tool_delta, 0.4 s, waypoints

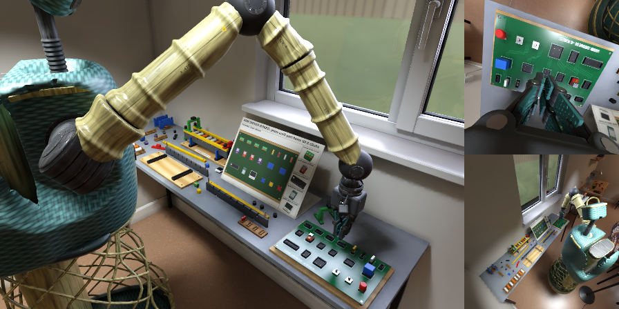R 329 655 736, 0 100 1, -69 0 73, 5. Base. Camera 1515, 0 47 88, 100 1 0

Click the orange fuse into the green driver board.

R469407504500501498495 B500500500
